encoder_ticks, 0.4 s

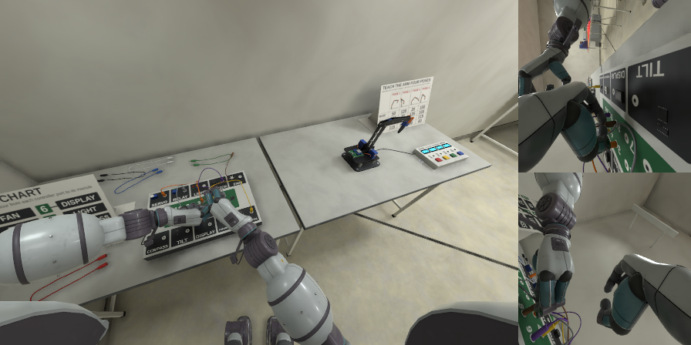R joints -1 11 -38 120 -38 0 12, 478 154 186, 87 36 -35, 10 55 83, 5, tips 24 40 133, 27 77 136, 9 54 93. L joints 39 76 -74 119 9 7 -22, 490 238 69, 78 -21 -59, 21 98 -7, 0, tips 22 -43 133, 28 -67 135, 9 -54 84. Torso joints 547. Base. Head 0 51. Camera 131 0 741, 63 0 -78, 0 -100 0
2038,2175,1618,3412,1615,2046,2188,5,24,40,133,27,77,136,9,54,93,2495,2910,1210,3400,2148,2126,1798,0,22,-43,133,28,-67,135,9,-54,84,547,0,0,2048,2048,2627

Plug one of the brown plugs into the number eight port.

2042,2175,1617,3412,1615,2044,2188,5,24,40,133,27,77,136,9,54,92,2486,2902,1217,3390,2149,2129,1792,0,26,-56,128,30,-56,130,9,-54,84,546,0,0,2048,2047,2625
